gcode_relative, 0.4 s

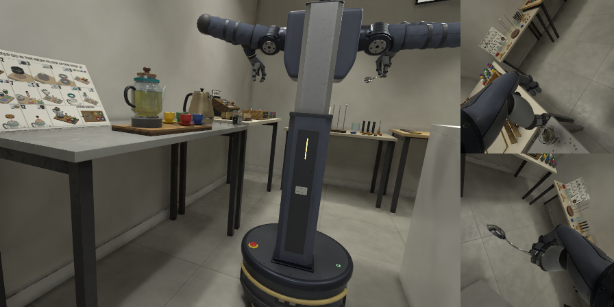R 399 -338 1143, 2 -20 -98, 85 51 -8, 0, tips 14 42 125, 24 53 125, 6 54 125, -10 43 56, -22 42 51. L 383 344 1096, 0 0 -100, -86 51 0, 46, tips 15 -16 124, 24 -77 125, 6 -78 126, -10 -40 66, -22 -39 60. Base. Camera -1205 -20 931, 93 30 -19, 32 -95 7

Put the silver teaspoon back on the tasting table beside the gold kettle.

T2 G91 G1 X0.0 Y0.0 Z0.0 A0.0 B0.0 C0.0 S45.9
M100 (base) 76.7 0.0 0.0
